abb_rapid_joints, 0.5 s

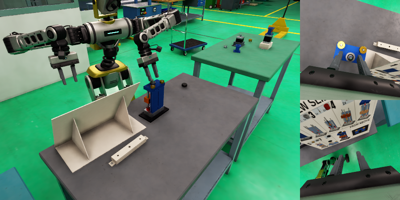R joints 106 81 -87 116 -84 99 -145, 377 -367 293, 14 0 -99, 0 -100 0, 40. L joints 108 17 -106 101 -100 79 -83, 481 35 235, 41 9 -91, 21 -98 0, 44. Torso joints 427. Base. Camera 1233 -534 703, -68 49 -55, 59 81 0
T_ROB_R: MoveAbsJ [106.0,81.2,-87.4,115.7,-84.3,98.8,-145.3], vmax, fine, tool0;
T_ROB_R: g_MoveTo 39.6;
T_ROB_L: MoveAbsJ [107.8,17.1,-105.8,101.2,-100.1,79.1,-82.7], vmax, fine, tool0;
T_ROB_L: g_MoveTo 44.1;
Set_torso [426.9];
Set_base [0.0,0.0,0.0];

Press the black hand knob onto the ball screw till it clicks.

T_ROB_L: MoveAbsJ [109.2,35.6,-106.4,115.8,-97.9,79.3,-87.5], vmax, fine, tool0;
